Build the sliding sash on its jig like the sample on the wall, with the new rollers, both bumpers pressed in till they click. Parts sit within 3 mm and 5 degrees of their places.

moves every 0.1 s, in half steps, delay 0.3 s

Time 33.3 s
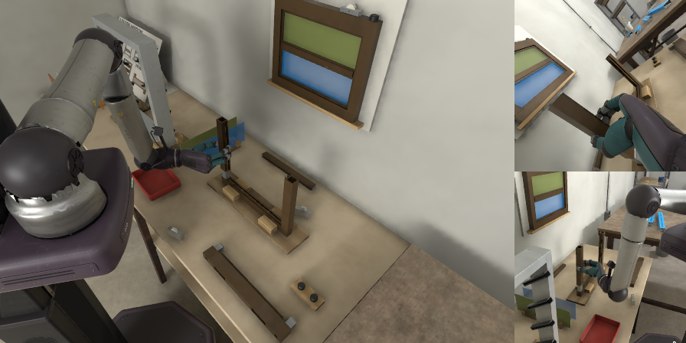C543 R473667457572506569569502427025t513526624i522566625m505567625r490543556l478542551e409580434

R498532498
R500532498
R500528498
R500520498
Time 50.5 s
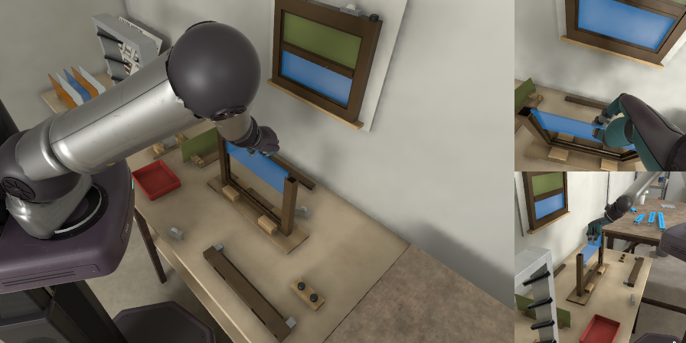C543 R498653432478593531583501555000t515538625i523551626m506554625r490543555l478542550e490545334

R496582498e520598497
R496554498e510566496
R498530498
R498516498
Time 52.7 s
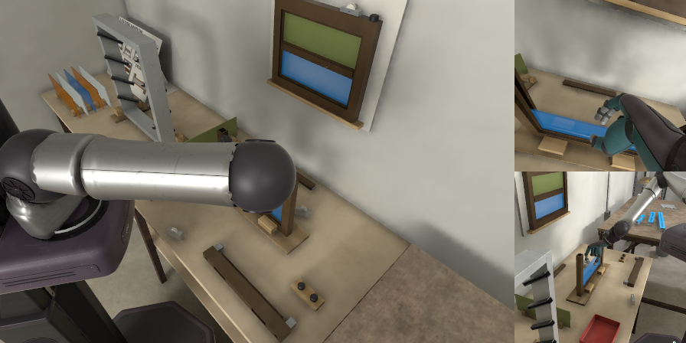C543 R498681432478592531583501555026t515526624i523568626m506567625r490539565l479539559e500578331

hold
R498494498
R498484498
R498468498
R498450500
R502446508498498500500t500488500i501511500m500512500
R511454522498496498500t500476500i501523500m500524500
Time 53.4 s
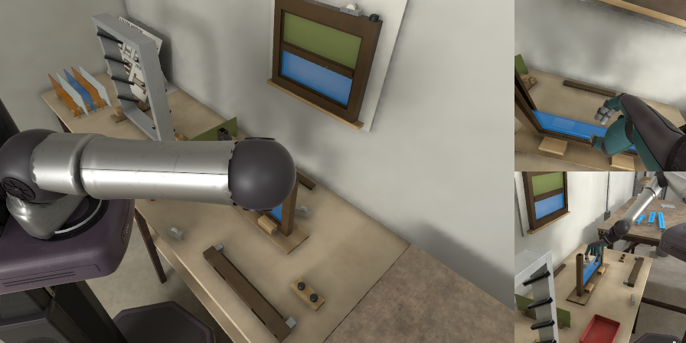C543 R498680432478592531583501555026t515526624i523568626m506567625r490540566l479539560e500577331

R528476547496494496500t500478500i500522500m500522500
R547502576494492494500e502478598
R558526596492490494500e503496626
R562542607490488492500t500498500e499510640
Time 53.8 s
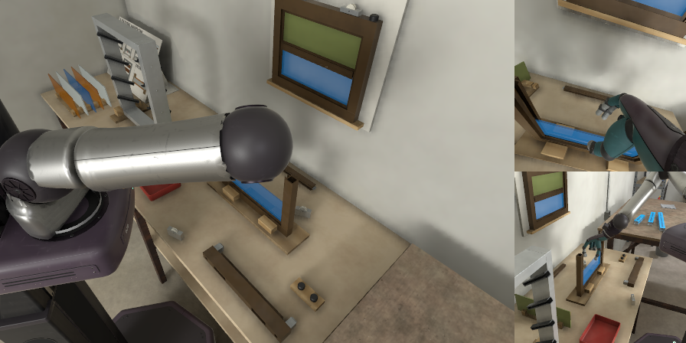C543 R500672434479593530583501556059t515510625i524584626m506585626r490540566l479539560e499567334

R560552604490488492500
R560558602490488490500
R558562596492488492500
R555566590492488490500
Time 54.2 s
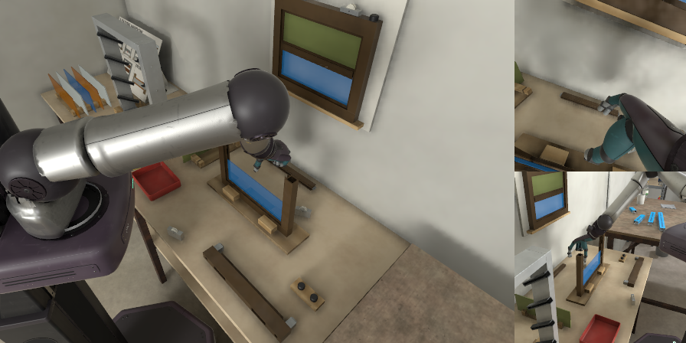C543 R510677451480595524579501561076t515501625i524592626m506592626r490540566l479539560e499565354

R543560574492490492500
R530550551494494492500
R517532529498496494500
hold
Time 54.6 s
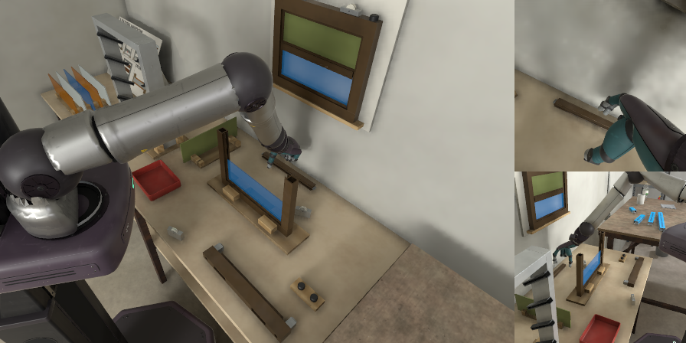C543 R520688468483597518574501567076t515501625i524592626m506592626r490540566l479539560e494570381

R502504500500500498500
hold
hold
hold
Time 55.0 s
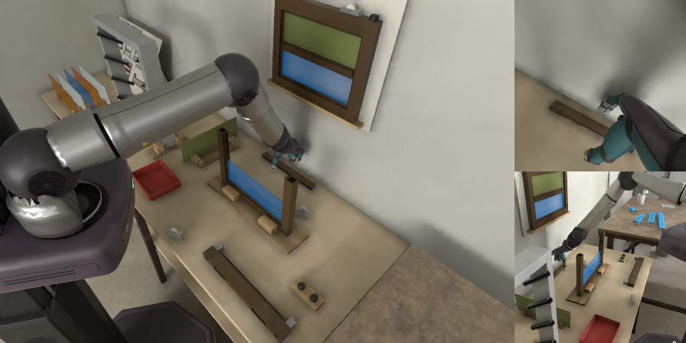C543 R524694473486598516572500569076t515501625i524592626m506592626r490540566l479539560e488576393

R500518498
R502538498
R502554498
R502554500500500500500
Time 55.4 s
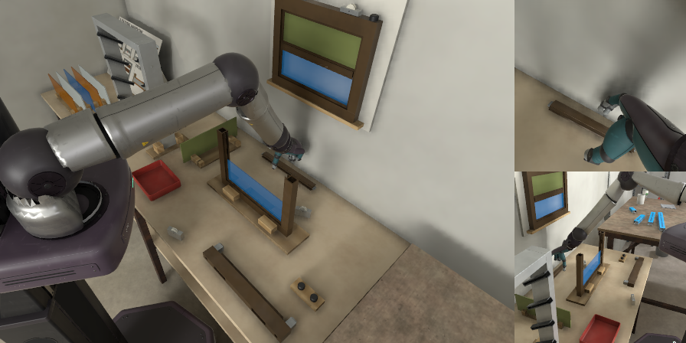C543 R524694473486598515572500569076t515501625i524592626m506592626r490540566l479539560e488576394

R500546498
R498534498
R498520498
R500510498
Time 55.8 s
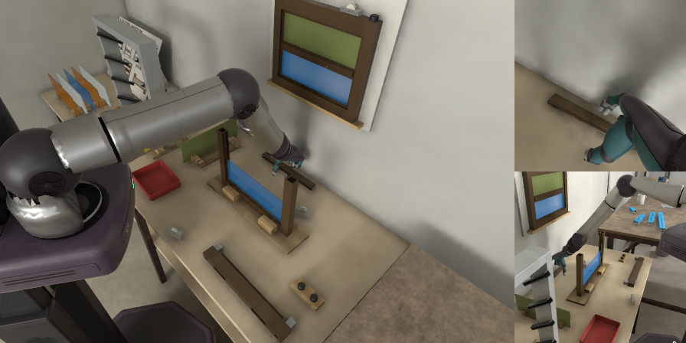C543 R524703473485598515572500569076t515501625i524592626m506592626r490540566l479539560e488583394

R498504498
R498500498
hold
hold
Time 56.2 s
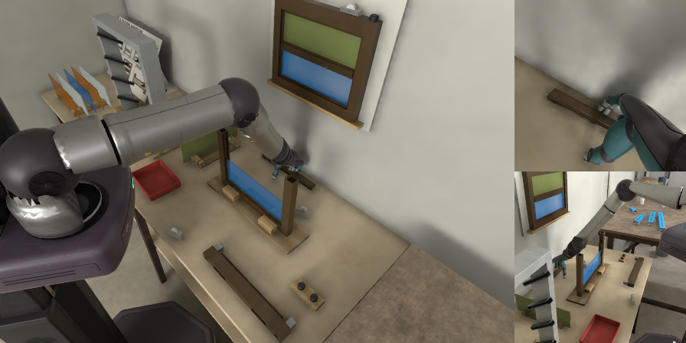C543 R524707473486598515572500569076t515501625i524592626m506592626r490540566l479539560e488588394

hold
Rt500505500i500496500m500494500
Rt500511500i500490500m500488500
Rt500511500i500490500m500488500
Rt500510500i500490500m500488500
Rt500509500i500491500m500495500
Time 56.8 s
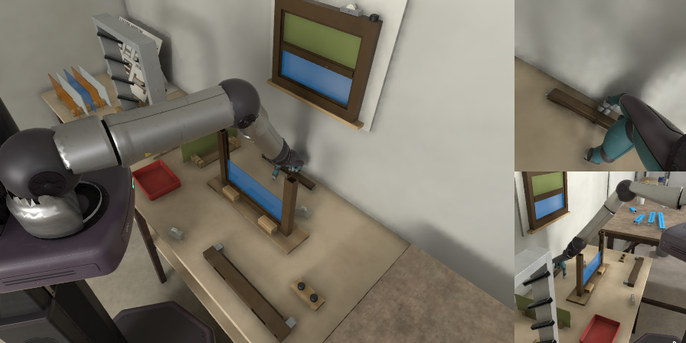C543 R524707473486598515572500569070t515504625i523590626m506589626r490540566l479539560e489589394

Rt500502500i500495500m500496500
Rt500502500i500496500
Rt500502499i500497499m500497499
Rt501510498i500493498m500494498r500500498l500501498
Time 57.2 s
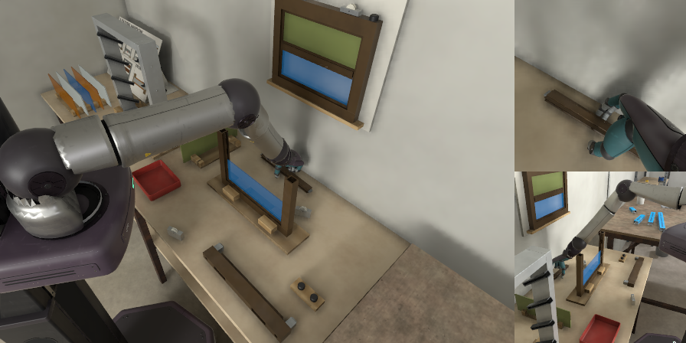C543 R524707473486598515573500569046t515516625i524578626m506576626r490540566l479539560e489589394

Rt501517497i499491499m500492498r500500497l501500497
Rt500499501i500502501m500502501r500500501l500500501
R498500498r500500502l500500502
R498502498t499494501i501502500m500497501
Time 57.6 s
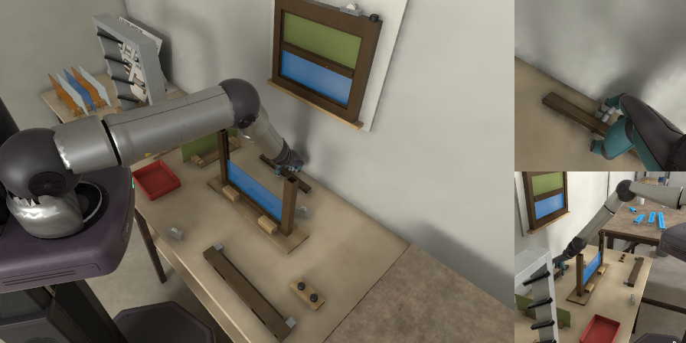C543 R524707473486598515573500569033t515523623i523571624m506571624r490540565l479539558e489589394

Rm500495500
Rt500501500i500499500m500495500
Rm500495500
Rm500495500
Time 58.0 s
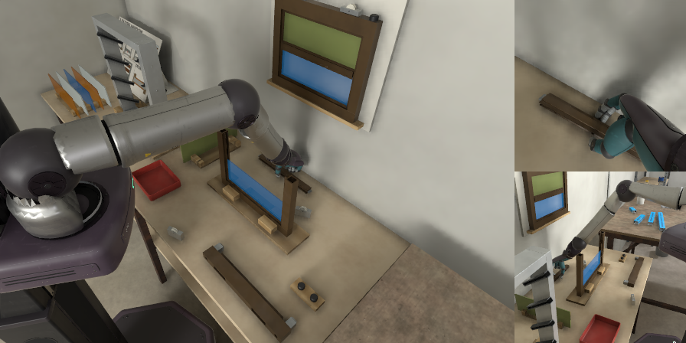C543 R524708473486598515573500569035t515521624i524572625m506570625r490540566l478539560e488589394

Rm500494500
Rm500495500
Rm500494500
Rt500502500i500499500m500499500
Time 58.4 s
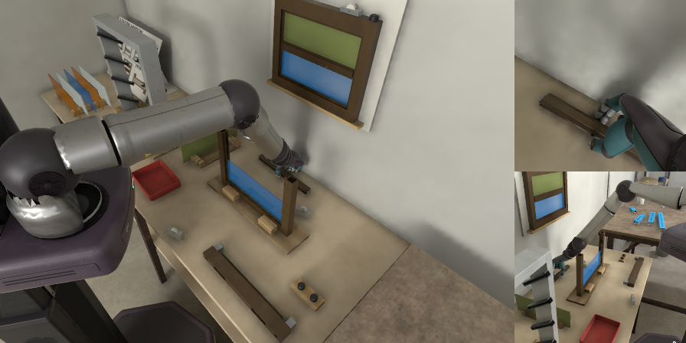C543 R524708473486598515573500569032t515522624i524572626m506565626r490540566l478539560e488589394

Rt501512498i499494499m500496498r500500499l500500499
Rt502522494i499489497m500492495r500500497l501500497
Rt502527491i499488496m499487493
Rt501522493i499492498m499486493r500500497l501501497
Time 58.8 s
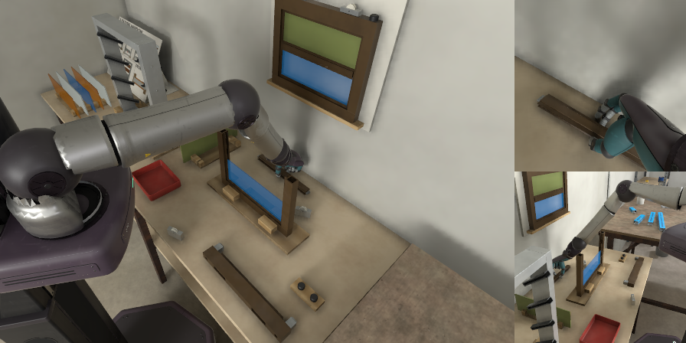C543 R524708473486598515572500569029t515522625i524571625m506560626r490540566l478539560e489589394

R498494498t499515496i500494499m499487495r500500497
R498488498t499514496r500500497l500500498
R500478498m500488495r500500497l500500498
R500468496i499495499l500500498
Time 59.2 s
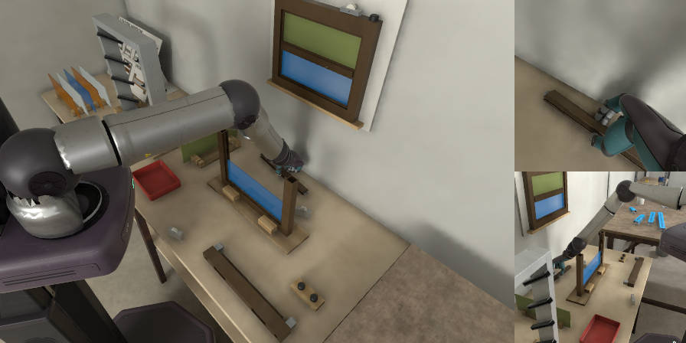C543 R524708473486598515572500569020t517528623i523566624m506561625r490540562l479540556e489589394

R498458498t499516496r500501497l500501498
R498454496t499517495l500501498
R498464498t500520494i499493498m499487494r500501498l500501498
Rt500522493i499492498m499485493r500501498
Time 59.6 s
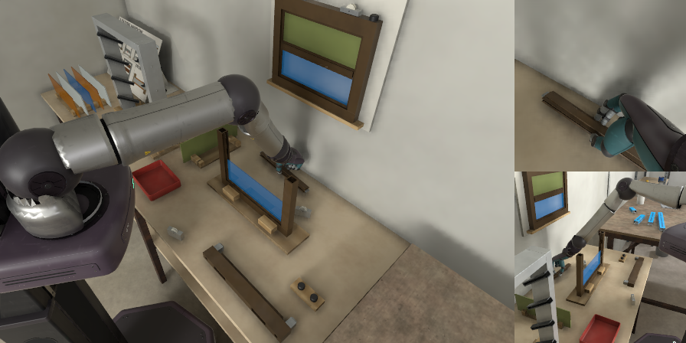C543 R524704473486598515573500569020t516527624i523565624m506560625r490540559l479540554e488587394

Rt501524492l500501499
Rr499501499
Rt500523492i500491497r499502499
hold
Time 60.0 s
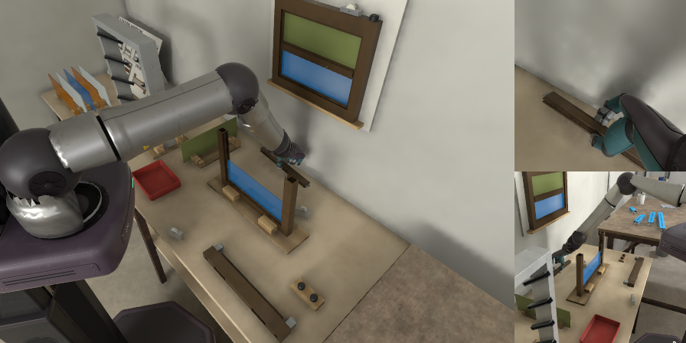C543 R524699473486598515573500569020t516527624i523565624m505560625r490542556l478541551e488581395

hold
R494474494
R490450488500498500500
R487412481
